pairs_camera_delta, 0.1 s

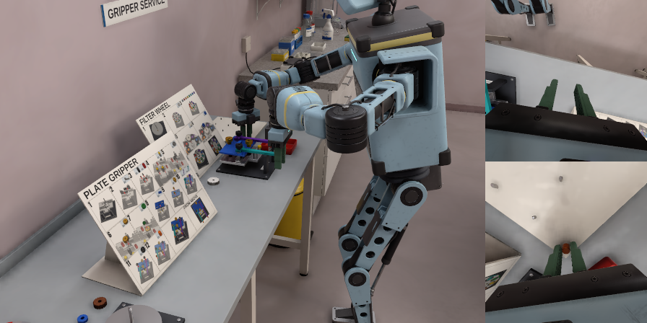R 16 -100 2018, 2 90 44, 82 -27 50, 18. L 115 2 1473, 1 90 44, -33 42 -84, 33. Base. Camera 828, -1 -90 -44

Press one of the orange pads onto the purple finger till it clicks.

R: position x=+0 y=+0 z=+0 grip=-17 | L: position x=+0 y=+0 z=+0
